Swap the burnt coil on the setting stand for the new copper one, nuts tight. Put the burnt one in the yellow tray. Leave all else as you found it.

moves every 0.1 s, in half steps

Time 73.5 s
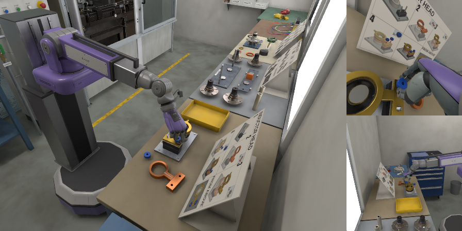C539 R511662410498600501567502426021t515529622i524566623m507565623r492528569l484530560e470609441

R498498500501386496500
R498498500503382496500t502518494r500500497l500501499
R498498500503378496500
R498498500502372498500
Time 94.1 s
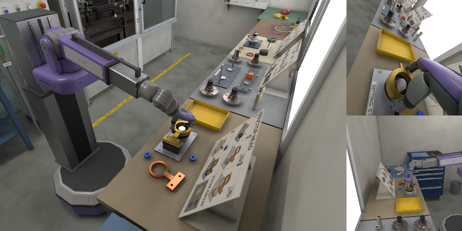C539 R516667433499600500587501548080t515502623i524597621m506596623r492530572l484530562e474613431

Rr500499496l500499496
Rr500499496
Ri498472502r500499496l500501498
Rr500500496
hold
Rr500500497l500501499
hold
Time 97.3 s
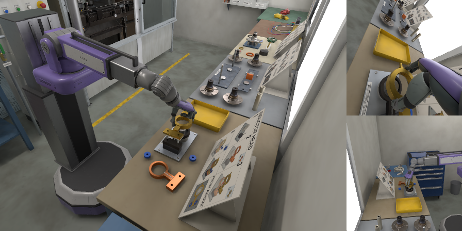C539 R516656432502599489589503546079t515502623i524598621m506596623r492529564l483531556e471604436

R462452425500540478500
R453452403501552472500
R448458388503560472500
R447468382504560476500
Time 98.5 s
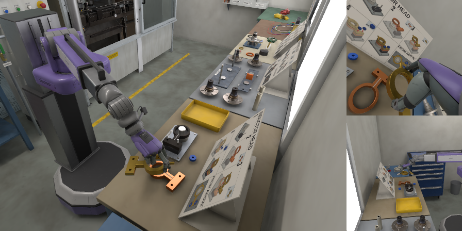C539 R490653370510599489580486442079t514502623i524597621m506596623r492529564l483531556e445606406

R463566417515538521500
R471570432511532518500
R482570461506520513500
R492568487
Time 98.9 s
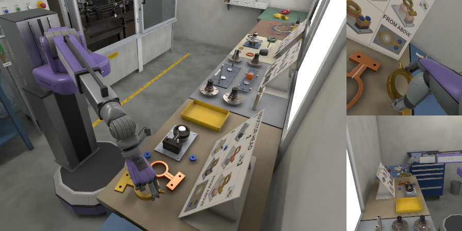C539 R483669354496600499564502423079t514502623i524597621m506596623r492529564l483531556e449615394

R498560500t503557481m500462493
R500548502
R500532502
R500518502
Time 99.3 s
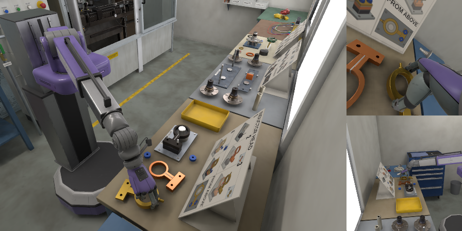C539 R483680354495600499563502423079t513502623i524597621m507596623r492529564l483531556e450624394

R498508502
hold
Rt505557481i497472502
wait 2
R498504502t502531496i498486502m500480499
Rt500499500i500499500m500499500r500500501
Ri501500500m500501500r500500499
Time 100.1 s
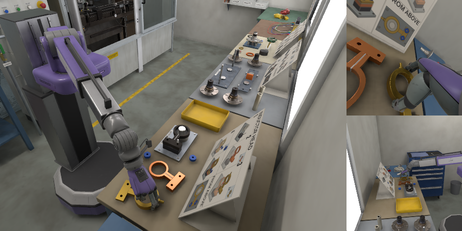C539 R483681354495600499563502423081t513501623i524599620m507598623r492529564l483531556e450625394

R498502502i501500500r500500499
R498500502t500501500i499500500m500500501r500500499
R500498502t500499500i499499500m500501500
R500496502t500496499m500504500r500500501
R498492500t501493499i499501500m500507500r500499505l499501504
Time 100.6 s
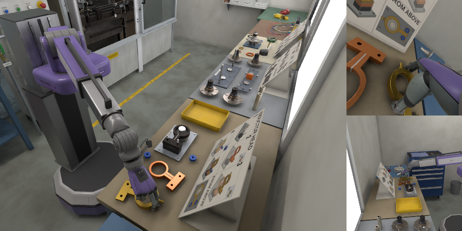C539 R483681354495600499563502423087t513498623i525600620m507601623r493529564l483531557e450625394

R498468500t502490499i499502500m500505500r499501510l500500506
R500440502i499503499l500500509
R504414515497498495500t501497500r499502507l500501507
R510406534490496488500t501500500r499502504l499501506
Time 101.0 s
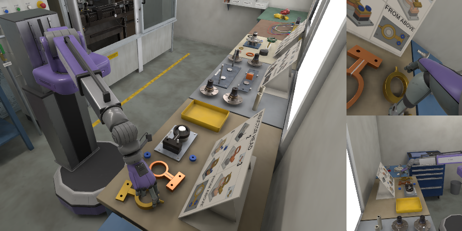C539 R483671355496600498564501423093t514489622i524603619m507606623r492530575l483532565e450617395

R523416567480490476500r500501503l500500505
R535434595473486467500l500500504
R541452616471482467500l500500502
R545468627476480472500
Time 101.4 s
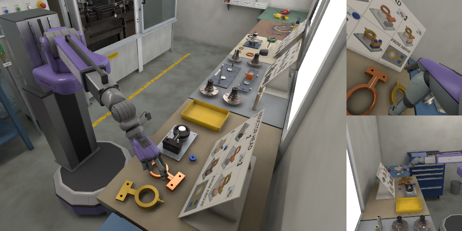C539 R490657371514597483568478430093t515490622i523604619m507606623r492531578l482532570e445612415

R549482632485480483500
R551494632495478493500
R553500633501478508500
R553504629507480521500
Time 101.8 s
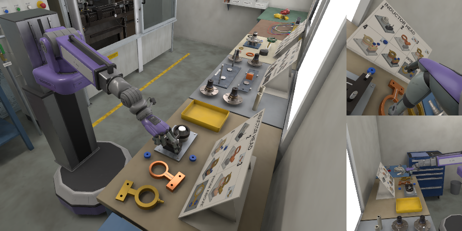C539 R500655396522595479576470442093t515490622i523604619m507606623r492531578l482532570e447612436

R553508620508482536500
R548512610509484542500
R537510583507488540500
R523506557507492530500
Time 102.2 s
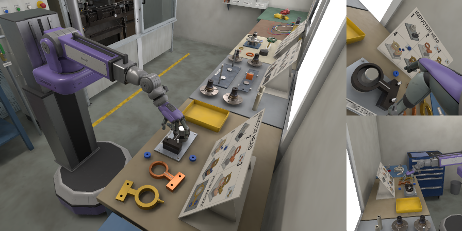C539 R508657418500599484586492449093t515490622i523604619m507606623r492531578l482532570e461607449

R511502530505494517500
R504500511
hold
hold
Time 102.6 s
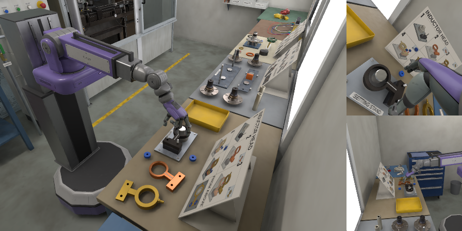C539 R510658421492599486587500451093t515490622i523604619m507606623r492531578l482532570e466606451

hold
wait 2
R498520500t500504500i500497501m500496500
R498540502500502500500t500507500i500494502m500493500
R498552502t500510500i500491503m500490500
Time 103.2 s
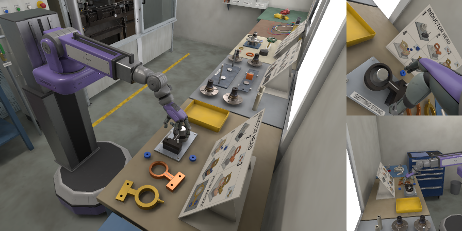C539 R510662422492599487587500451092t515494622i523601620m507602623r492531578l482532570e466609451

R498550500t500510500i500490503m500489500
R498542500t500511500i500490502m500489500
R498534500t500511500i500490501m500489500
R498518502t500510500i500489501m500489500
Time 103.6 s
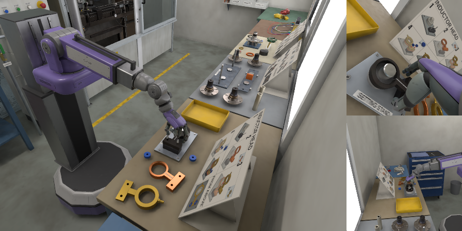C539 R510670422492599487587500451066t515507622i523588623m506588623r492531578l482532570e466616451

R500506500t500507500i500489500m500489500
Rt500506500i500490500m500490500
R498498500t500505500m500495500
Rt500506500i500499500m500497500
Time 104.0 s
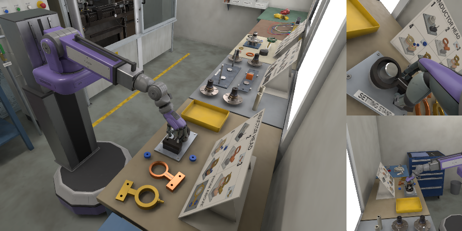C539 R510672422492599487587500451044t515516622i523575623m506576623r492531578l482532570e466617451

Rt500497500i500498500
Rt501511497i500491499m500491498r500499497l501500499
Rt500499500i500499500m500499500r499500500l500500501
Rt500501500i500501500m500501500
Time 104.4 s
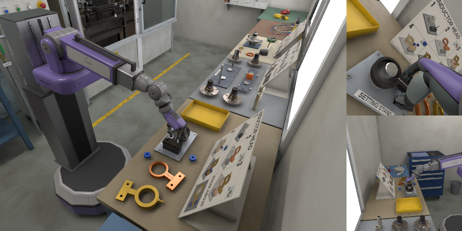C539 R510672422492599487587500451033t516522621i523570623m506570622r491531577l482532570e466617451

Rt499501501i500499500m500499501r500500501
Rt500505500i500495500m500496500
Rt500505500
Rt500505500i500495500m500495500r500500499
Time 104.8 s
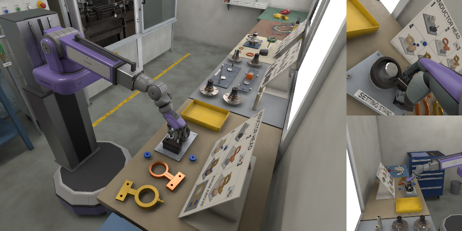C539 R510672422492599487587500451030t515523622i523568623m506569623r491531579l482532571e466617451

Rt500505500i500495500
Rt500505500i500495500m500496500
Rt500505500i500500499m499500500
Rt500505500m500501500
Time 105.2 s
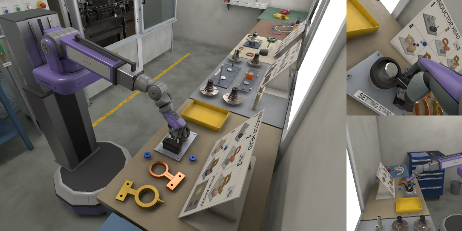C539 R510671422492599487587500451021t516529622i524565623m506566623r491531578l482532571e466617451

Rt499505500
Rt500507498i499493499m500496499l501501500
Rt503525488i498482495m499485494r500499496l501500497
Rt506540475i496473491m499477489l502499496
Rt508545470i496470489m499475487r500499496l502499496
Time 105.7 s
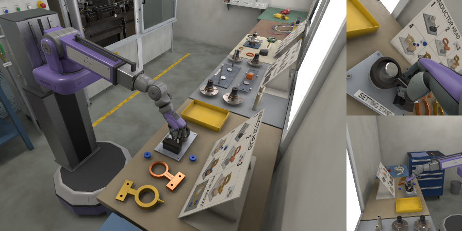C539 R510672422492599487587500451016t515533621i522564623m508564622r491531576l482532568e466617451

Rt508545469i497470488r500499496l502500496
Rr500499496l501499496
Rr500499496l501499496
Rr500499496l501499496
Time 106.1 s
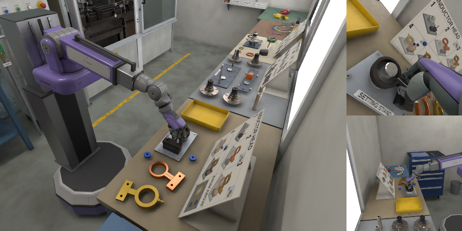C539 R510672422492599487587500451015t516533622i524563623m505564622r492529572l483530563e466617451

Ri495471489r500499496l501500497
R500488500498500502500r500499496l500500498
R500476502r500499496l500500498
R500462500496500501500
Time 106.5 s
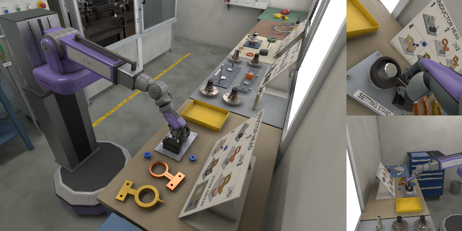C539 R510670422492599486587500451015t516533622i523563623m505564622r492528568l483530559e466616451

R498454502t506545469r500500497l500501499
R498452502
R498448500
R500442502500500498500r500501497l501500500
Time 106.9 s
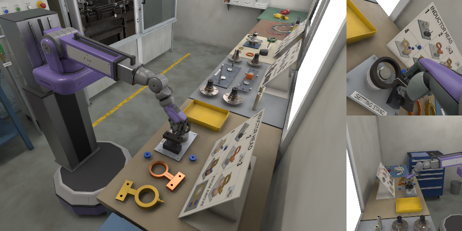C539 R510662422491598484587500451015t516533622i523563623m505564622r492528566l483531557e466609452

R505436507501500492500
R521442530501498472500
R545452556502496450500
R564468578503496444500
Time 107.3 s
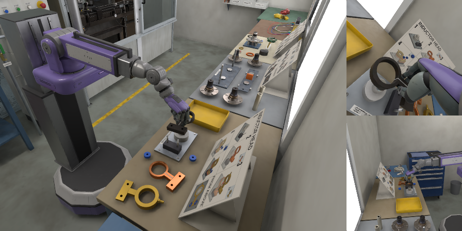C539 R515651427508599485586486452015t515533622i523563623m505564622r492529564l483531556e463604456

R576482588504498452500
R584496591505498472500
R588506594506500491500
R586528592504502513500
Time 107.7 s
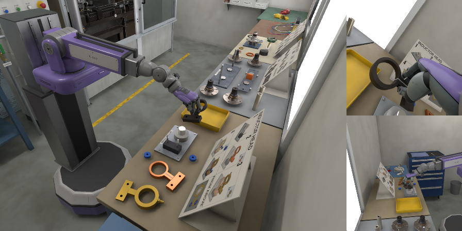C539 R532651445528595488582469452015t515533622i523563623m505564622r492529564l483531556e470609469

R581548585501502529500
R571562573499502540500
R559564561499502542500
R543552546498502536500
